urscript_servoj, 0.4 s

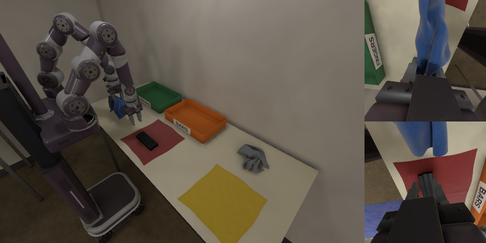R joints 0 40 -7 144 -165 -3 75, 328 -185 115, 0 1 -100, 100 0 0, 38. L joints -31 22 13 121 0 24 -59, 336 21 167, 0 0 -100, -100 1 0, 40. Torso joints 806. Base. Camera -25 -988 760, 53 58 -62, 72 -69 -3
servoj([-0.0049, 0.6898, -0.1241, 2.5217, -2.8751, -0.0514, 1.3096]) # right
rq_move(152) # right
servoj([-0.5468, 0.3886, 0.2350, 2.1045, 0.0025, 0.4151, -1.0374]) # left
rq_move(147) # left
set_torso([0.806])
set_base([0.000, 0.000, 0.0000])

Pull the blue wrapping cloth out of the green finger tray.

servoj([-0.0044, 0.6903, -0.1239, 2.5213, -2.8746, -0.0513, 1.3085]) # right
servoj([-0.5462, 0.3874, 0.2340, 2.1046, 0.0047, 0.4166, -1.0395]) # left
rq_move(163) # left
set_base([-0.015, 0.009, -0.0011])
